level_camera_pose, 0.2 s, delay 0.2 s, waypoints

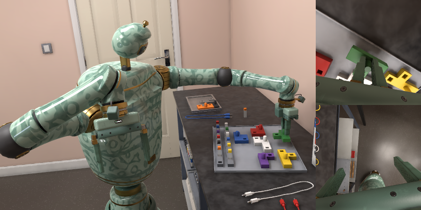R -122 402 733, 10 95 -29, -94 -1 -35, 110. L 512 634 1316, 0 100 -1, 18 -1 -98, 15. Base. Camera 702, -3 33 94, 100 9 0
R469600433510595471406499465110 L628658579500600499518499402015 B500500500

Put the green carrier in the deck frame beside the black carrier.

L619647597500600499517499402000
